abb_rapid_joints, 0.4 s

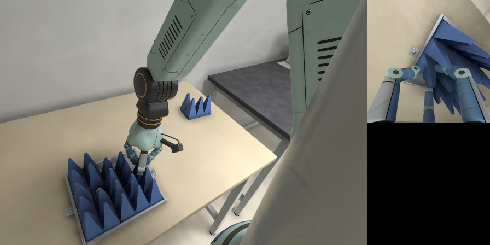R joints -26 15 131 14 26 -89, 294 198 72, -5 16 -99, -21 96 17, 23, tips 0 -18 145, 19 12 146, -16 10 146. Torso joints 274. Base. Camera -44 269 538, 66 -37 -65, -38 -92 13
MoveAbsJ [-26.0,15.3,130.6,13.7,26.2,-88.9], vmax, fine, tool0;
g_MoveTo 23.2;
Set_thumb [0.0,-18.1,145.0];
Set_index [18.9,11.9,146.2];
Set_middle [-15.6,9.6,145.9];
Set_torso [274.3];
Set_base [0.0,0.0,0.0];

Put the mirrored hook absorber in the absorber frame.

MoveAbsJ [-26.1,14.5,130.6,13.1,27.0,-88.2], vmax, fine, tool0;
g_MoveTo 28.5;
Set_thumb [0.0,-21.9,146.1];
Set_index [18.9,12.1,146.1];
Set_middle [-18.9,11.4,146.1];
Set_base [-0.1,0.1,0.0];
